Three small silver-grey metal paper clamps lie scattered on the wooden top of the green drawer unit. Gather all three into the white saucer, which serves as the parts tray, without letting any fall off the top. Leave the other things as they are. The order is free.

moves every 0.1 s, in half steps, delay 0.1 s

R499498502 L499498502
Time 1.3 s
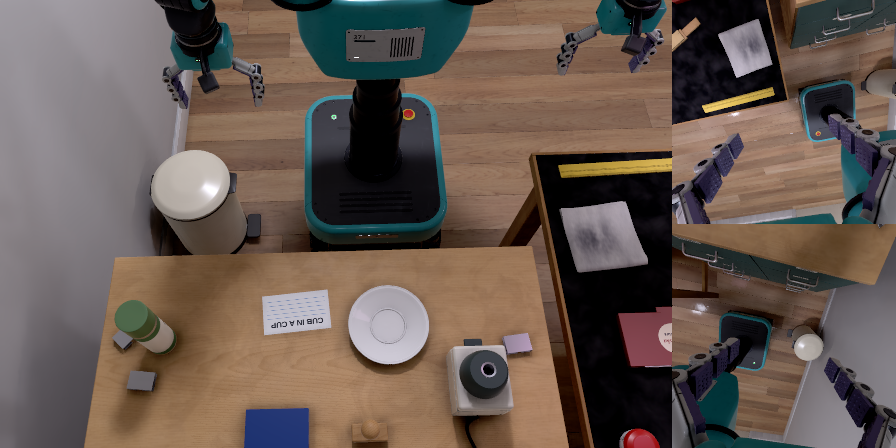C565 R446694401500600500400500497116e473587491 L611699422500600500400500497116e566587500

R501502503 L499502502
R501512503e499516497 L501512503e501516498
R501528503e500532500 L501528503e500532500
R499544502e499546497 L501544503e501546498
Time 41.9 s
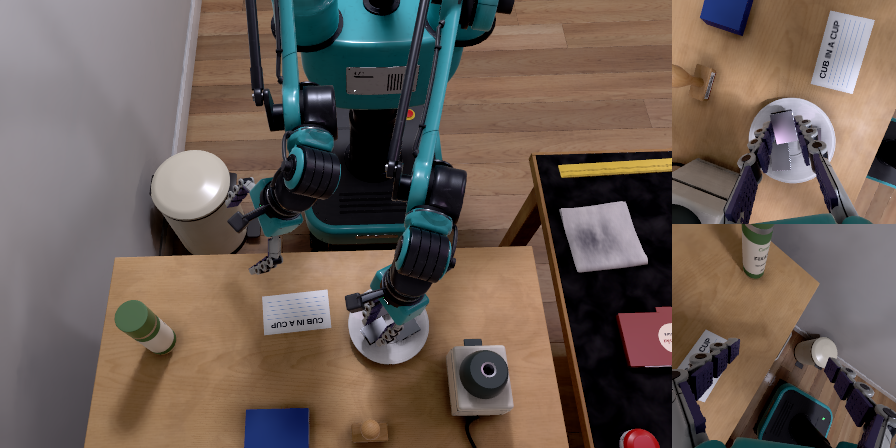C565 R454724350447585499464478591116e480632450 L513746316479597485446501584031e549661427

L504534505
L502520504
L502506504500500500515
L501498503500500500511
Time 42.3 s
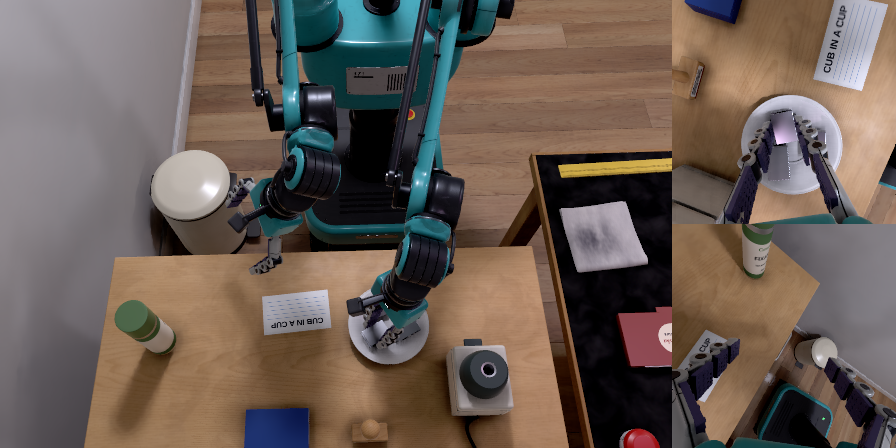C565 R454724350447585499463478591116e480632450 L514750316479597485446501584031e549662427

L501496503
hold
hold
hold
L503476507
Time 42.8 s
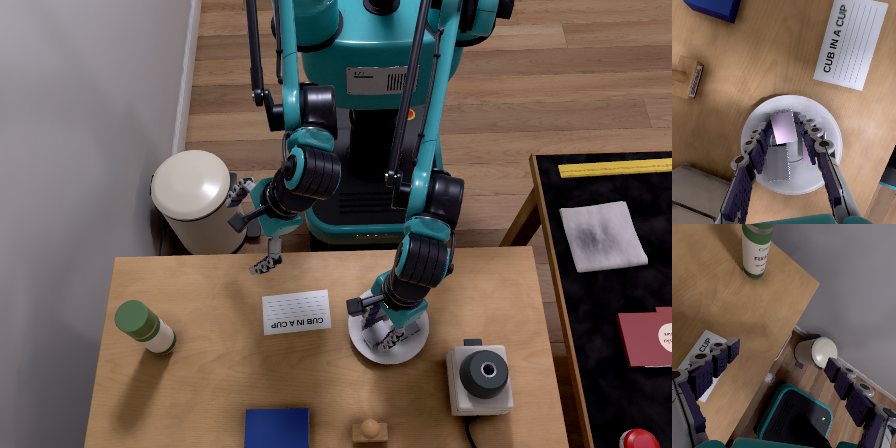C565 R454724350447585499464478591116e480632450 L514750316479597485446501584042e549662427

L503454514500500500540
L507430529500500500540
L509418544500500500540
L514414559500500500540
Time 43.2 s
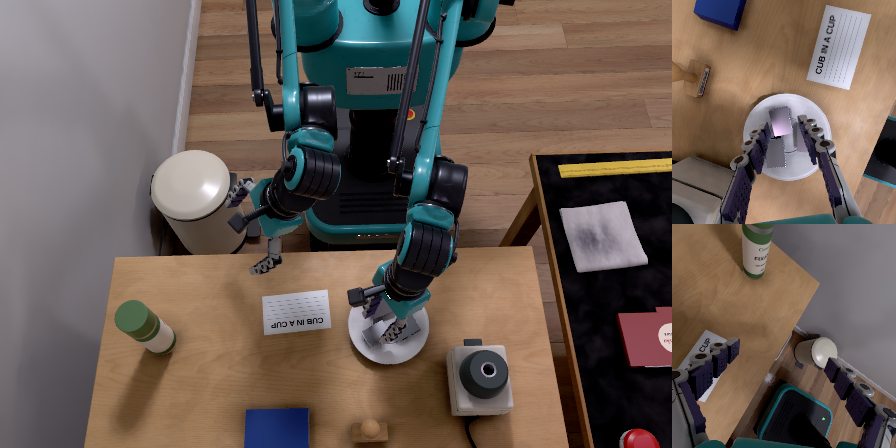C565 R454724350447585499464478591116e480632450 L515738321479597485446501584072e550654431

L514416569500500500540
L516422570500500500534
L515430568
L513442557
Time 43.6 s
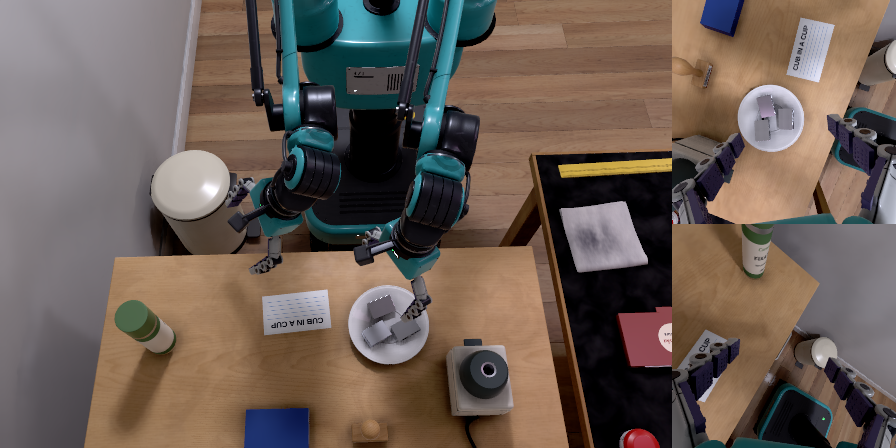C565 R454724350447585499464478591116e480632450 L517725334479597485445501584116e552640443

L512454547
L507472529
L504486515
hold
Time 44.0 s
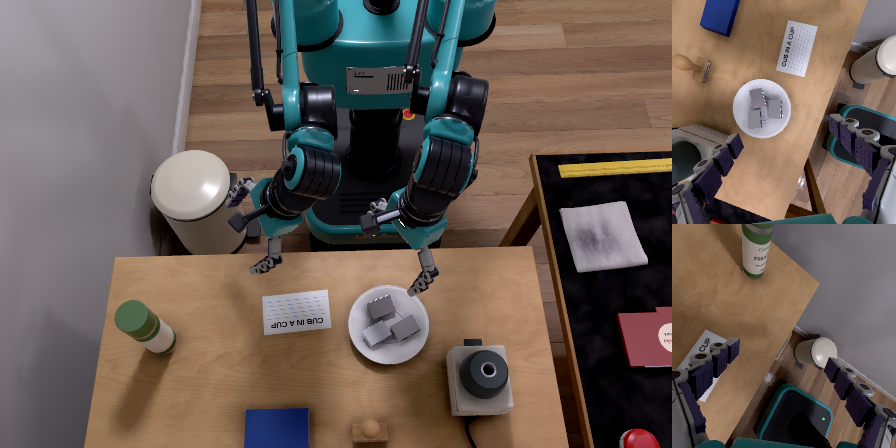C565 R454724350447585499464478591116e480632449 L519720338479597485445501584116e553635449

hold
hold
hold
hold
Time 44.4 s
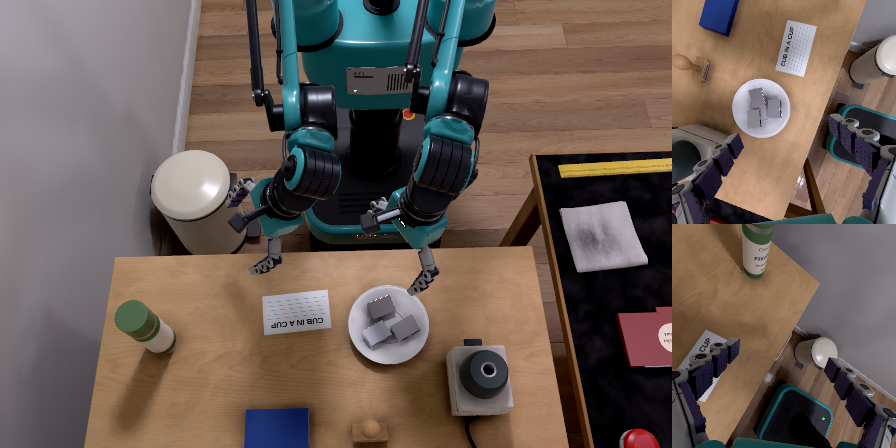C565 R454724350447585499464478591116e480632450 L519720338479597485445501584116e553635449

hold
hold
hold
hold
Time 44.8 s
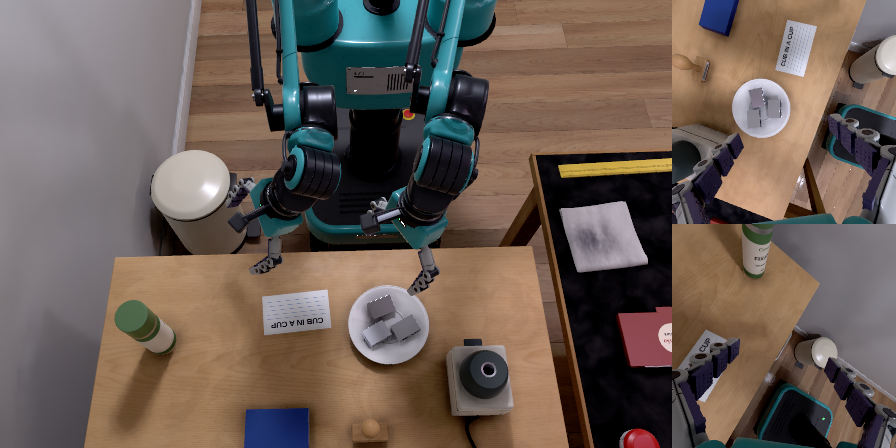C565 R454724350447585499463478591116e480632450 L519721338479597485445501584116e553635449

done
